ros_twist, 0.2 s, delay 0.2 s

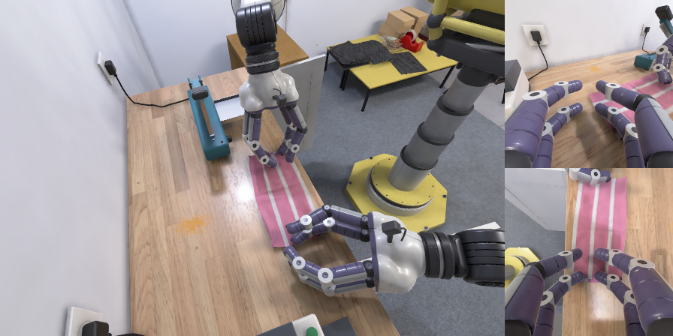R 825 -208 897, 18 38 -91, 93 -35 3, 25, tips 29 -26 235, 29 25 235, -29 25 235, -29 -24 234. L 982 26 906, 62 -75 -24, -78 -63 -5, 28, tips 29 27 234, 29 -27 235, -29 -27 235, -29 27 234. Camera 1152 144 1469, -34 -51 -79, -76 64 -8

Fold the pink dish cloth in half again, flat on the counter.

right_twist: {linear: {x: 0.010, y: -0.008, z: 0.000}, angular: {x: 0.00, y: 0.00, z: 0.00}}
right_gripper: {position: 0.100}
right_thumb: {thumb_x: 0.000, thumb_y: -0.047, thumb_z: 0.000}
right_index: {index_x: 0.000, index_y: 0.047, index_z: 0.000}
right_middle: {middle_x: 0.000, middle_y: 0.065, middle_z: -0.004}
right_ring: {ring_x: 0.000, ring_y: -0.107, ring_z: -0.012}
left_twist: {linear: {x: 0.000, y: 0.000, z: 0.000}, angular: {x: 0.00, y: 0.00, z: 0.00}}
left_gripper: {position: 0.028}
left_thumb: {thumb_x: 0.000, thumb_y: 0.000, thumb_z: 0.000}
left_index: {index_x: 0.000, index_y: 0.000, index_z: 0.000}
left_middle: {middle_x: 0.000, middle_y: 0.000, middle_z: 0.000}
left_ring: {ring_x: 0.000, ring_y: 0.000, ring_z: 0.000}
